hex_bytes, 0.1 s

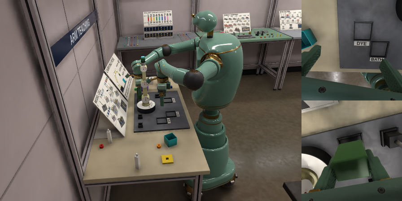R -122 790 1517, 0 100 -1, -5 1 100, 50. L 45 675 1191, 1 100 0, 15 0 99, 110. Base. Camera 1727, -2 50 87, 100 5 0

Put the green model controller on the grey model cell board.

808801847800800800A3B800800800800800800000800800800
